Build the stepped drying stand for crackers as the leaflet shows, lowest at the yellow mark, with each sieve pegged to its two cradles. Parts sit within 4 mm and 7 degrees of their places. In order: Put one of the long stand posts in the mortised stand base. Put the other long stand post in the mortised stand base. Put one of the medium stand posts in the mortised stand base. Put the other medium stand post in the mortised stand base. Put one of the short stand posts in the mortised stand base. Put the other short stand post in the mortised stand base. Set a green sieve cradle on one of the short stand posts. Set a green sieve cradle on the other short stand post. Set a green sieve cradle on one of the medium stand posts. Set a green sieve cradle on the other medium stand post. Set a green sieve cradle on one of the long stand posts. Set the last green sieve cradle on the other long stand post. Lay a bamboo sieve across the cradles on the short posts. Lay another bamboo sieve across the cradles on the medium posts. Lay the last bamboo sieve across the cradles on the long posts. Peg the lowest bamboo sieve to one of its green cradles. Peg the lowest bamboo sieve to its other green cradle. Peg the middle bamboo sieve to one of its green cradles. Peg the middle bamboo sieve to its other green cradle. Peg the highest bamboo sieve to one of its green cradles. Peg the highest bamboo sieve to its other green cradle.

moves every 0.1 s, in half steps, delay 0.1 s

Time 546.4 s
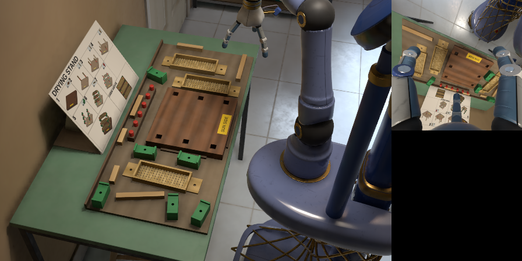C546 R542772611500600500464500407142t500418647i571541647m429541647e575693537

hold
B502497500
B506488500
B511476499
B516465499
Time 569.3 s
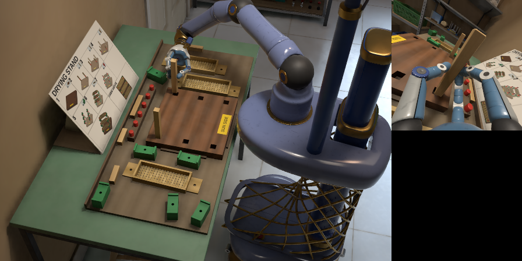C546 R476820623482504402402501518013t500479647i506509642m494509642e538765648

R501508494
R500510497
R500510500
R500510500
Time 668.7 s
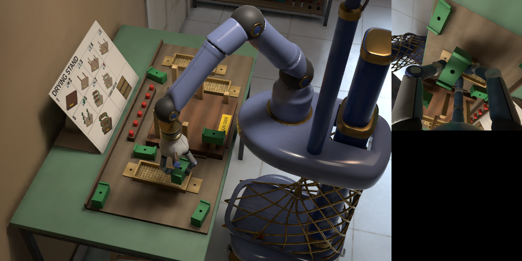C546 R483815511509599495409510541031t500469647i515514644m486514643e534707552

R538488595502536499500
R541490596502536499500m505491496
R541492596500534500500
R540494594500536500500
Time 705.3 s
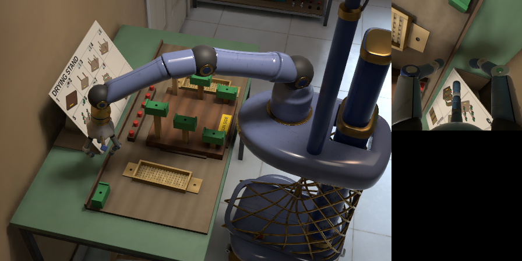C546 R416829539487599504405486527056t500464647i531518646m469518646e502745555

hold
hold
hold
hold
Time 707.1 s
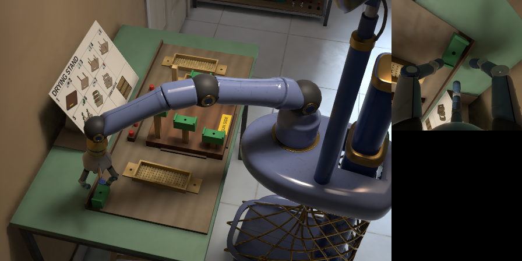C546 R417830507486599504404486525056t500464647i531518646m469518646e503748525

B497507500
hold
hold
hold
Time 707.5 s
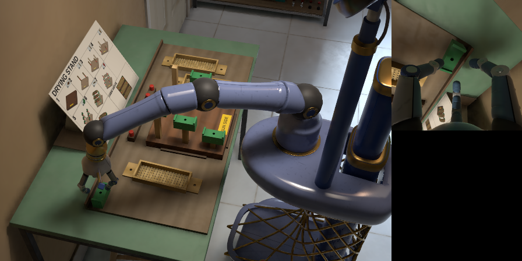C546 R417830504486599504404486525056t500464647i531518646m469518646e503748521

hold
R500514500
R499528498
R498534497499498498500
R496534498
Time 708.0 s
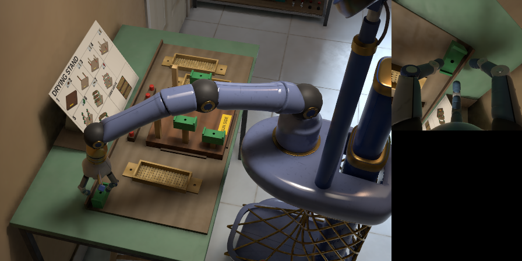C546 R417833504487599504404486525056t500464647i531518646m469518646e502750520

R498530501
R500524500t500503500i498499500m502499500
R502518499t500508500i493496500m507496500
R500514500t500512500i490494500m510495500
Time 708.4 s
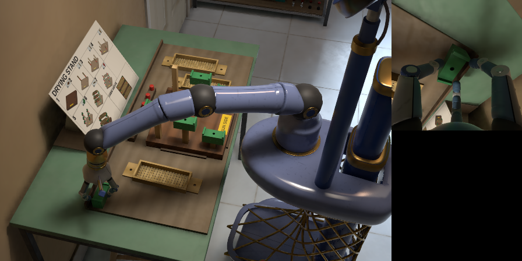C546 R417840504487599503404487524055t500464647i531518646m469518646e501754520

Rt500503500i490494500m510495500
Rt500502499i498498499m501499499
Rt500508497i494495497m505495497
Rt500514495i489492493m510492494
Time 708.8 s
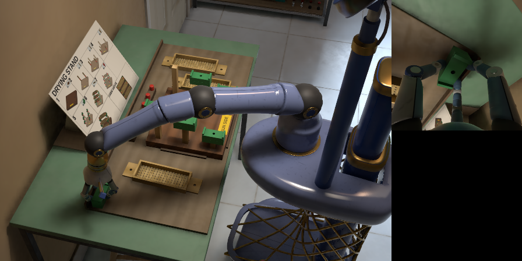C546 R417842504487599503404487524042t500468647i523515647m477515647e501755520

R500500500t500515495i487491493m513491494
Rt500516495i488490494m512491495
Rt500517494i494491497m506491497
Rt500516495i498491499m502491499
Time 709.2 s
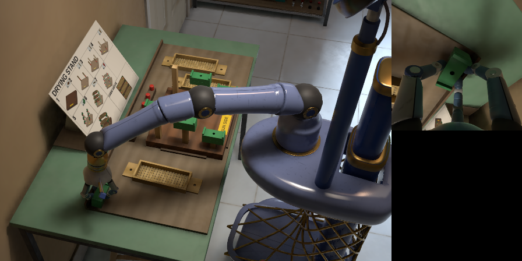C546 R417842504487599503404487524031t500469647i514514643m485514643e501755520

R500496500i499490499
R501474502m501490498
R501446502502496499500
R505420507502486499500i499489497m500489497
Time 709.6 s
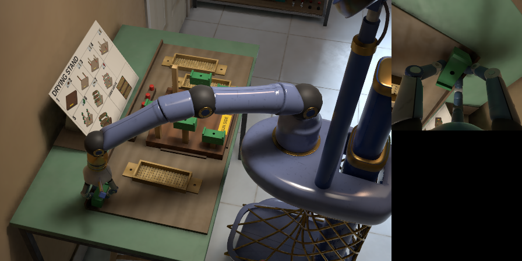C546 R417840504487599503404487524031t500469647i514513644m485513644e501754520

R508406514502476499500
R516402530502472496500
R522406541502470496500t500517494i501489498m500490498
R528416554502470496500
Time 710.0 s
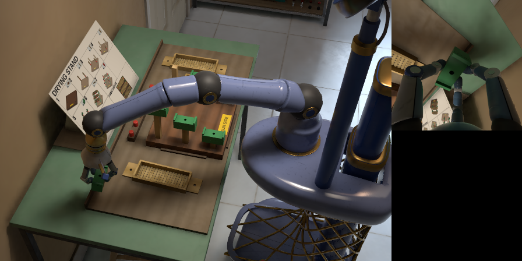C546 R419821507488599503401487509031t500468647i514513643m485512643e504742524

R533426565502472496500
R538438574502472496500i502489498m499490498
R542450580502470496500
R544460586500470497500i503489499m498489499
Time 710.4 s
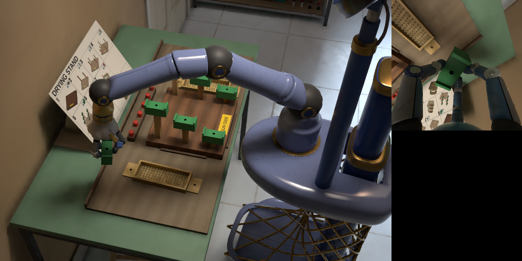C546 R425804520489599501402489486031t500468647i515512643m485512643e512726533

R546466590499472496500i494493496m505493497
R548472591501472494500
R546474592502472496500
R546476592500472497500
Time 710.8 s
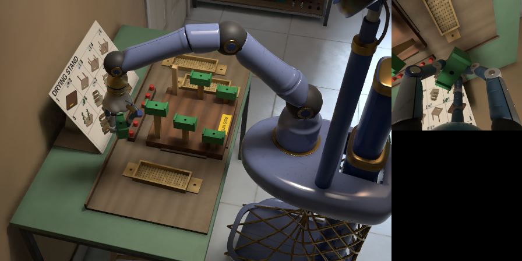C546 R436796540491600499407491465031t500468647i514513643m486513643e521714544

R548476591500472497500
R546478590502470496500i496491497
R546478590502470496500
R546476590500472497500
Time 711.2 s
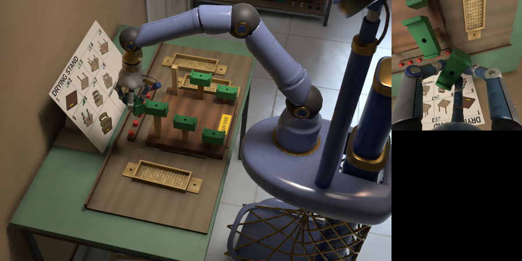C546 R446791560492600497417492445030t500469647i513513643m486513643e530708554

R546476590499472498500
R546476590500472497500
R545476591502472499500
R545478591502472499500
